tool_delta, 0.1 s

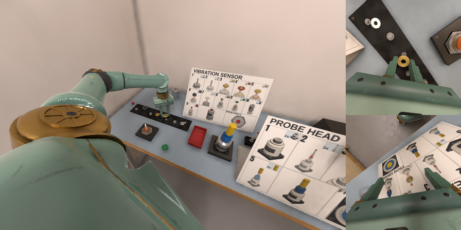R 517 298 80, 0 100 0, -71 0 71, 110. L -48 510 516, 7 98 -19, -96 1 -29, 31. Base. Head 48 45. Camera 547, 0 71 71, 100 0 0

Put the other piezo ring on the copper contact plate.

R500500500500500500500 L511510480499497512496 B500500500
